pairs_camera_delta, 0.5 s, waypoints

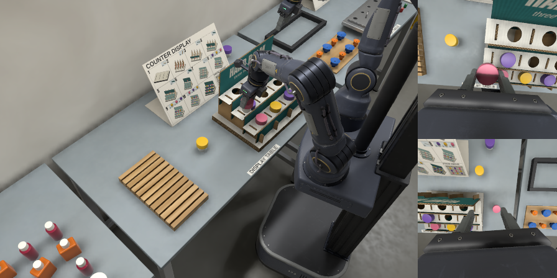R 313 -491 1497, -15 53 84, 60 -63 50, 61. L 148 -145 1350, -16 50 85, 67 -57 47, 48. Base. Camera 1183, 0 -63 -78

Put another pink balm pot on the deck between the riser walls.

R: position x=+0 y=+0 z=+0 rotation rx=+0.0 ry=+0.0 rz=+0.1 | L: position x=+84 y=-61 z=+61 rotation rx=+0.1 ry=+0.2 rz=-0.1 grip=-10 | base forward=+0 left=+0 turn_left=+0.0
